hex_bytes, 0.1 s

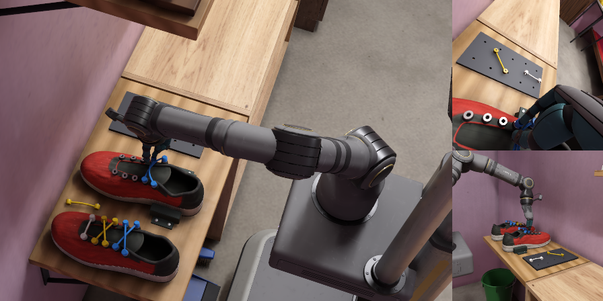R -9 1405 882, -20 95 -22, 64 30 71, 6, tips 13 26 104, 13 51 105, 5 37 62. Base. Camera 1515, 9 84 54, 99 -11 0

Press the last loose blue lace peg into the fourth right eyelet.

800808803800800800E09800800800800800800800800800800800800
